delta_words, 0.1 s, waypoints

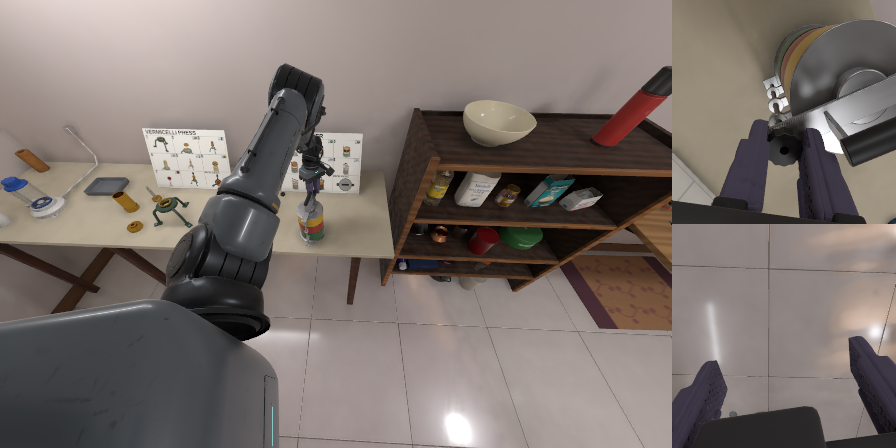R 451 752 -253, 0 100 0, 17 0 -98, 94. L -96 662 689, -2 99 -10, -70 -9 -71, 25. Base. Head 80 52. Camera 1639, 0 79 61, 100 0 0

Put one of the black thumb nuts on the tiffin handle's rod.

R right 0 L right 1 near 1 tipnear 1 cw 13 tipright 1 open 14 B500500500 E496500
